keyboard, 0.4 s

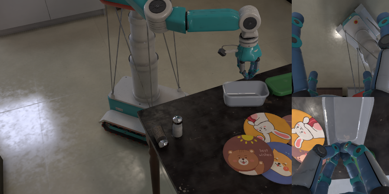R 322 737 878, 12 98 -13, 72 0 69, 0, tips 0 -6 124, 6 0 123, 0 6 124, -5 0 124. L 280 568 1269, 0 100 0, -44 0 -90, 126, tips 0 73 123, 73 0 123, 0 -73 123, -73 0 123. Camera 1611, -4 68 73, 100 6 0

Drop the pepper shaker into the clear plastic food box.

R> a30 r14 s15 i1 q2 j1 z92 thumb 0 -65 13 index 74 0 18 middle 0 74 18 ring -75 0 20
